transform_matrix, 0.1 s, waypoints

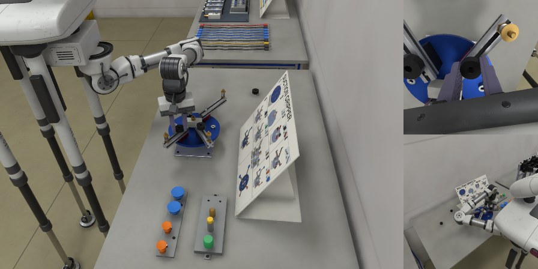R 530 -183 131, 0 -1 -100, -97 -25 0, 27. Base. Camera 661 -1060 820, -5 77 -63, 100 2 -5
matrix: 0.251 -0.968 0.001 0.530 -0.968 -0.251 -0.009 -0.183 0.009 0.001 -1.000 0.131; gripper: 0.027
base: 0.000 0.000 0.000

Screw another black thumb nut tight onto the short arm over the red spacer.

matrix: 0.260 -0.966 0.002 0.529 -0.965 -0.260 -0.009 -0.182 0.009 0.000 -1.000 0.132; gripper: 0.042
